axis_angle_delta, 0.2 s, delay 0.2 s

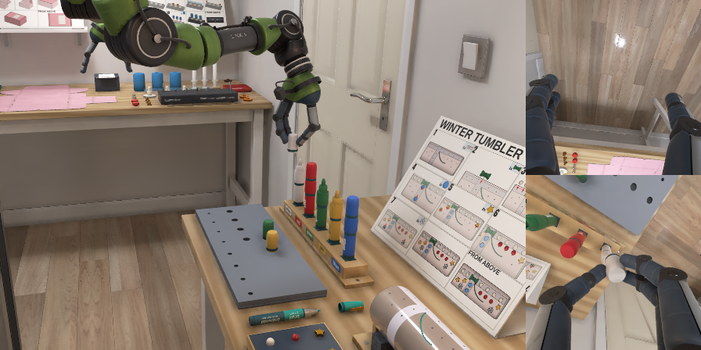R 577 -82 188, -6 10 -99, -53 84 12, 14, tips 0 -15 144, 12 16 146, -12 16 146. L 253 741 238, 0 0 -100, -100 0 0, 126, tips 0 75 145, 12 -74 147, -12 -74 147. Base. Camera 72 -1178 519, 34 88 -33, 93 -36 2

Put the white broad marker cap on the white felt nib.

right position: 2.4 0.5 -2.1; rotation: -0.24 -0.89 -0.39 0.2; gripper: 0.0; thumb: 0.0 1.0 -0.4; index: 0.0 -1.0 -0.4; middle: 0.0 -0.8 -0.3
left position: 0.0 0.0 0.0
base: 0.0 0.0 0.0
